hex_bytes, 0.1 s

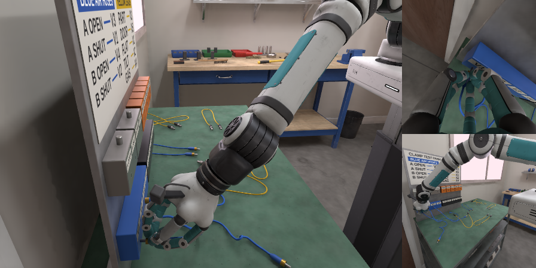R -80 387 352, -64 77 -5, 16 20 97, 9, tips 0 -12 146, 12 -4 147, 8 10 147, -6 12 147, -12 -7 147. Base. Camera 520, 0 45 90, 100 -1 0

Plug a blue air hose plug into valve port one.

806800803800800800E6A800800800800800800800800800800800800800800800800800800
